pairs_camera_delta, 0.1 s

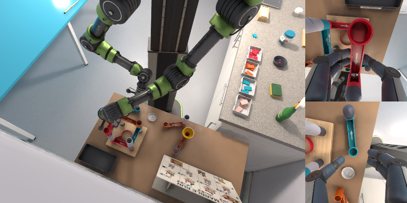R -101 -1 1250, -23 36 90, 13 -91 40, 49, tips 0 -34 145, 12 33 147, -12 32 146. L -231 123 1091, 6 45 89, -92 -33 23, 21, tips 0 21 145, 12 -17 145, -12 -17 145. Base. Camera 2065, 3 -45 -89

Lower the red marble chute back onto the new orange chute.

R: position x=+1 y=+0 z=+0 rotation rx=+0.1 ry=+0.1 rz=+0.0 grip=+1 thumb thumb_x=+0 thumb_y=+0 thumb_z=+0 index index_x=+0 index_y=+0 index_z=+0 middle middle_x=+0 middle_y=+0 middle_z=+0 | L: position x=-1 y=+4 z=+8 rotation rx=+0.1 ry=-0.3 rz=-0.3 grip=-15 thumb thumb_x=+0 thumb_y=-17 thumb_z=-6 index index_x=+0 index_y=+14 index_z=-5 middle middle_x=+0 middle_y=+15 middle_z=-6 | base forward=+0 left=+0 turn_left=+0.0
